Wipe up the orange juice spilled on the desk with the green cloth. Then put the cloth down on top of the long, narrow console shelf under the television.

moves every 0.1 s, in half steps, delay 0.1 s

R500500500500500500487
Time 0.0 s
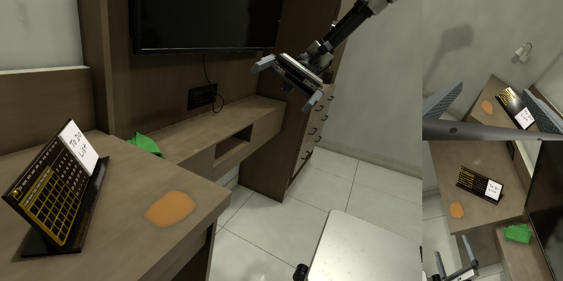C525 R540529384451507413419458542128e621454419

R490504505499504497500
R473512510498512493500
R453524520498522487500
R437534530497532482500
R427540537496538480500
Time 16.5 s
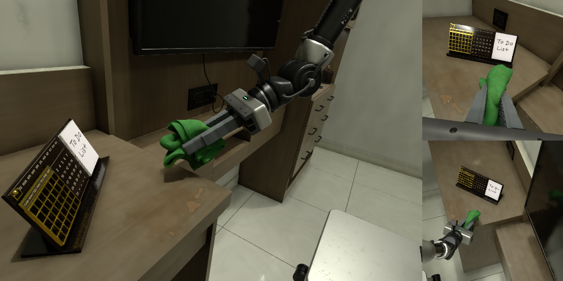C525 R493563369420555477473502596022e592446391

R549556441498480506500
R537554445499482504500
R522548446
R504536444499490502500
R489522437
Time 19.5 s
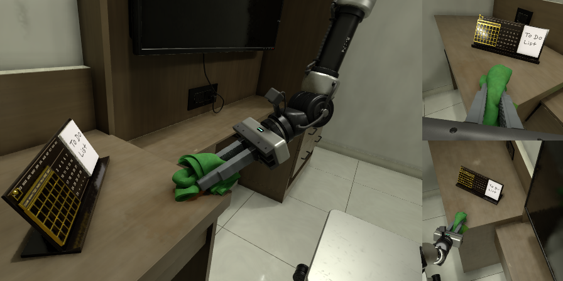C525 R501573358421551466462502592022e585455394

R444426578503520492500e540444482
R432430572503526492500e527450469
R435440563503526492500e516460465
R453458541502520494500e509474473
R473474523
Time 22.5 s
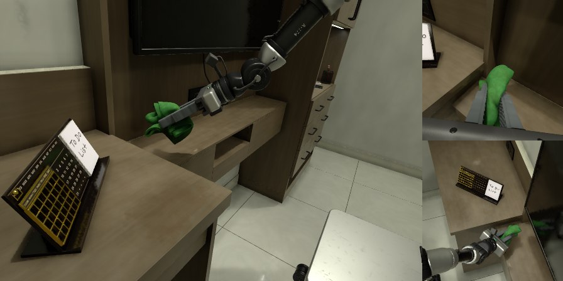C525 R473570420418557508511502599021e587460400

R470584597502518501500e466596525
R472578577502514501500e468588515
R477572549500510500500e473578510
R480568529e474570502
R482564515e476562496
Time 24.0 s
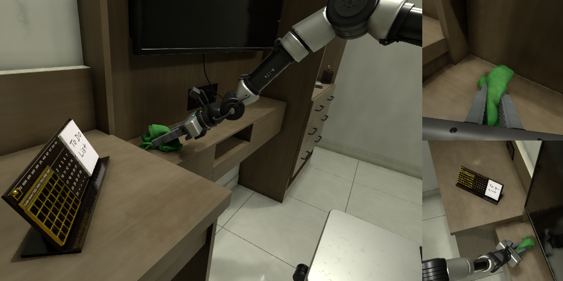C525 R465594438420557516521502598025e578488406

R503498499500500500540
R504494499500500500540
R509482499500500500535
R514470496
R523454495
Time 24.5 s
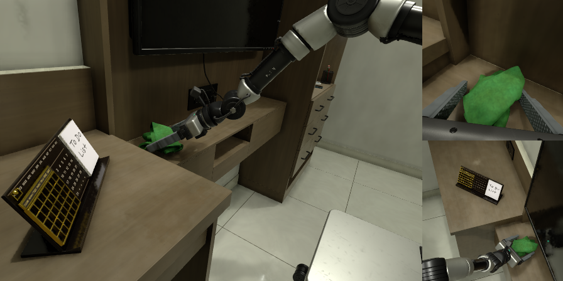C525 R466593437420557516521502598109e578487406

R532440494
R547430492
R561424489
R570424485
R573424484
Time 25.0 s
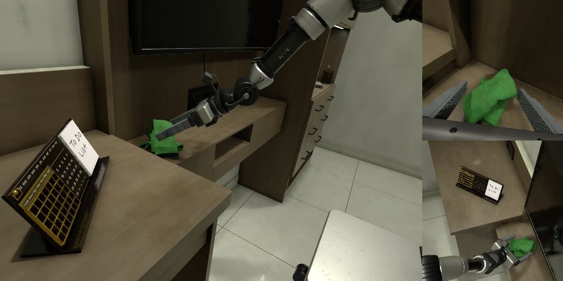C525 R474581436420557516521502598109e583473405

R566436484
R555448487
R535468491
hold
hold
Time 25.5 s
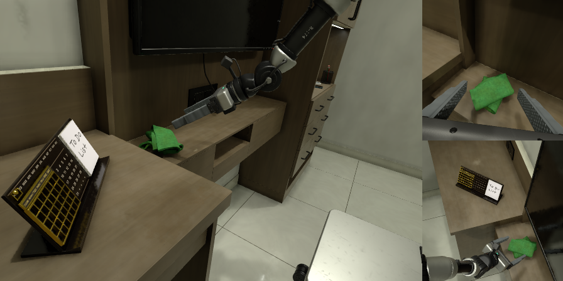C525 R485570433420557516521502598109e590458402

hold
hold
hold
R500500500
hold
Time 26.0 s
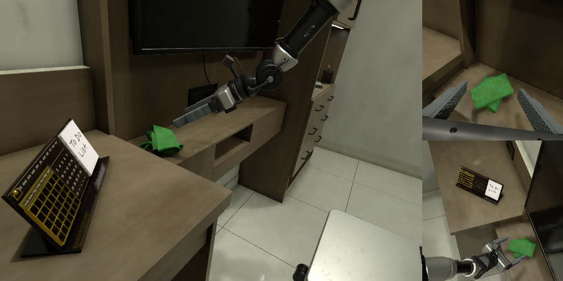C525 R485569433420557516521502598109e591457402

hold
hold
hold
hold
hold
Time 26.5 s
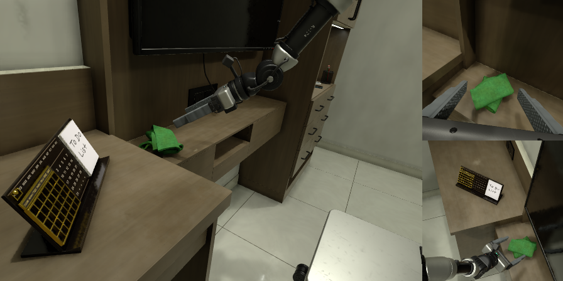C525 R485569433420557516521502598109e591457402

hold
hold
hold
hold
hold
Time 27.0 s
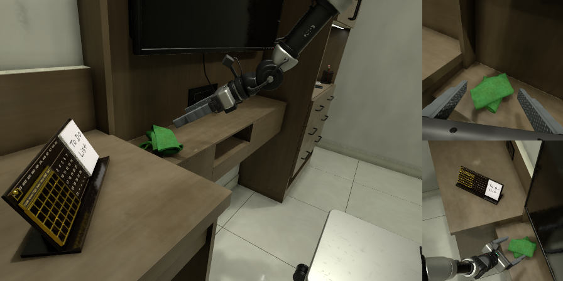C525 R485569433420557516521502598109e591457402

done
